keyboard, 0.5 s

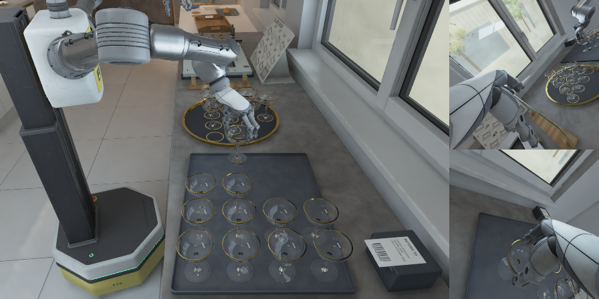R 49 530 849, 0 100 0, 83 0 -56, 80, tips 11 5 134, 25 102 138, 7 100 136, -11 100 131. L -226 320 1594, 28 95 -12, -87 31 38, 104, tips 9 10 133, 25 -112 135, 6 -113 135, -11 -113 131. Base. Camera 704, 0 58 81, 100 0 0

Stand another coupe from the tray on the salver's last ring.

R> a52 r1 w86 q1 x15 thumb -1 0 0 index 1 1 0
